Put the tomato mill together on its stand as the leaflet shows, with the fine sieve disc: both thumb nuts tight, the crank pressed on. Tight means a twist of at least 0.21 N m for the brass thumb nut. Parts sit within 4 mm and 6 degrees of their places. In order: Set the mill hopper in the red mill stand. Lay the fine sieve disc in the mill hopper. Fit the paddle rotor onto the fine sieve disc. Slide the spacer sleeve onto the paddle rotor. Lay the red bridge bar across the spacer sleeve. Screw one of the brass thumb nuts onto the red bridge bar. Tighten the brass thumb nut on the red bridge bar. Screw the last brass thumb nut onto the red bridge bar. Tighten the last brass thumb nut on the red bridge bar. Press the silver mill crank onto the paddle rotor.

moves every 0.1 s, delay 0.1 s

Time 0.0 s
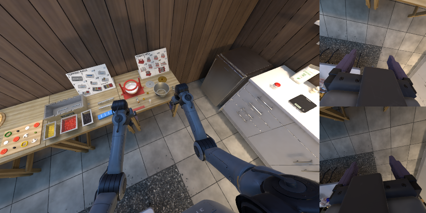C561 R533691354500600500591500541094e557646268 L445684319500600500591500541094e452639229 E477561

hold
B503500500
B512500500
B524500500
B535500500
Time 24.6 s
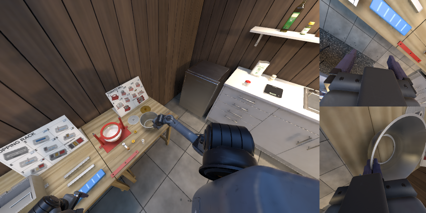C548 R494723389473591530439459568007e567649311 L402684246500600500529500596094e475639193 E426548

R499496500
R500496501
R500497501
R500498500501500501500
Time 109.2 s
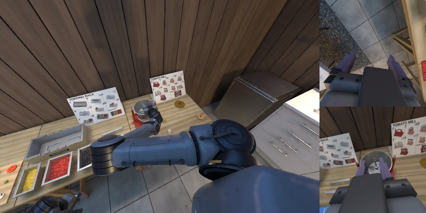C548 R474651397462536585591500541038e462586283 L398685249500600500528500596094e471642196 E426548

R500487500e501484502 L500488500e501481500
L500494500
L500499500
R501500500
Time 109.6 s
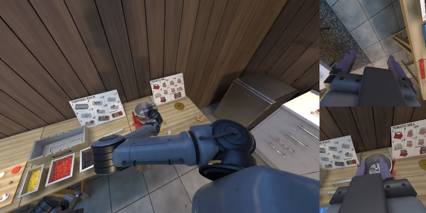C548 R474653391462536585591500541038e463585278 L399686244500600500528500596094e472641191 E426548

hold
hold
hold
R501500500501500499500
R502502502501499498500
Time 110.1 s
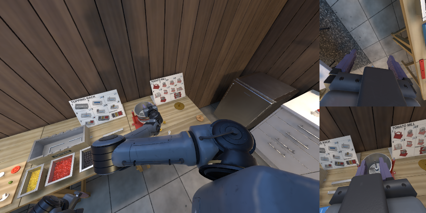C548 R474652391462536585591500541038e463585278 L399686244500600500528500596094e472641191 E426548

R504504505500498498500
R507504507500498497500e502513503
R509506508501497495500
R510508509501495494500e506523504
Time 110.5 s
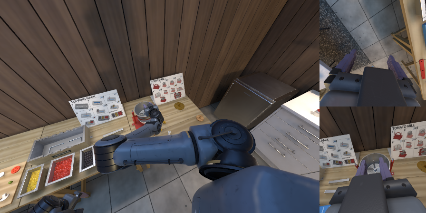C548 R476654393461537585590496543038e463589279 L399686244500600500528500596094e471641191 E426548

R512509511501494493500e508528505
R513511512501493491500e510530506
R513511512501492490500e512533506
R514511512501491489500e515535506
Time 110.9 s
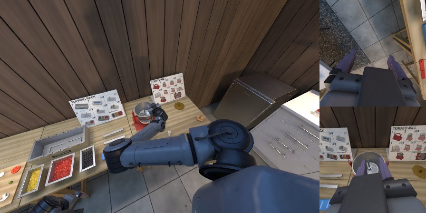C548 R481658398458540581585485551038e467600281 L399686244500600500528500596094e472640191 E426548

R514513511500490488500e518537506
R514514509500488487500e521538506
R513516507499487486500e525540505
R513517505498486485500e528539504
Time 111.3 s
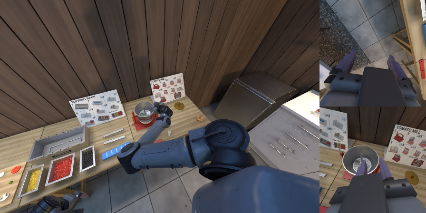C548 R487664403454548575571470563038e475617284 L399686244500600500528500596094e472641191 E426548

R512519502498485484500
R511521498497484483500e535536502
R512524494496484483500
R513527490494484483500
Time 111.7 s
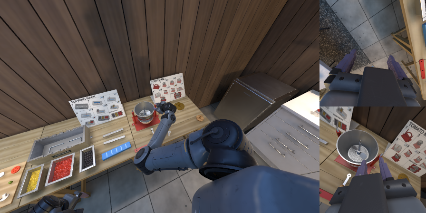C548 R492672404452562561546458578038e489634286 L398686244500600500528500596094e472640191 E426548

R513528487493484482500
R514529483493484482500
R516531479492484483500
R518531477491485483500
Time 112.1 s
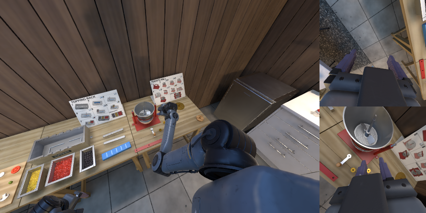C548 R498685398458580543513458590038e508647285 L399686244500600500528500596094e472641191 E426548

R520531476490486483500
R522530475490487484500
R522528474491488486500
R522524474491490487500
